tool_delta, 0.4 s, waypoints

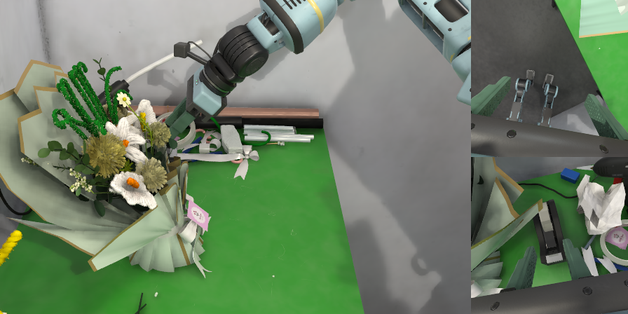R -105 615 1001, -64 77 -3, -4 0 100, 40. L 340 438 404, 0 100 0, -70 0 71, 110. Camera 1493, 2 56 83, 100 -3 0

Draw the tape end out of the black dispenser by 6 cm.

R503499554502500498500 L500500500
